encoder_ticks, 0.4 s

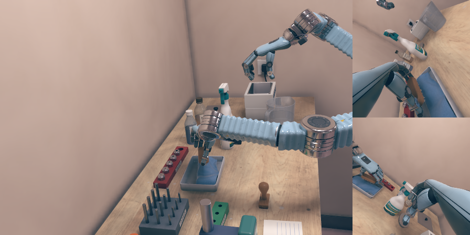R joints 122 61 -67 111 78 -92 77, 537 -42 300, 0 0 -100, 100 0 0, 58, tips 16 52 128, 25 126 127, 7 126 127, -11 127 123, -27 130 106. L joints 85 57 -61 46 127 -66 -83, 722 209 97, 30 8 -95, -26 97 0, 91, tips 16 -34 129, 25 -142 128, 6 -142 128, -11 -137 122, -28 -140 106. Torso joints 310. Camera 382 1293 714, 34 -86 -38, -94 -31 -13
3433,2744,1285,3309,2936,1001,2919,58,16,52,128,25,126,127,7,126,127,-11,127,123,-27,130,106,3020,2691,1359,2570,3491,1299,1101,91,16,-34,129,25,-142,128,6,-142,128,-11,-137,122,-28,-140,106,310

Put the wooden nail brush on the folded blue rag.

3433,2744,1285,3309,2936,1001,2920,58,17,51,128,25,126,127,7,126,127,-11,127,123,-27,130,107,2979,2688,1372,2585,3487,1323,1083,76,17,-42,131,24,-132,129,6,-137,128,-11,-138,122,-28,-140,106,310
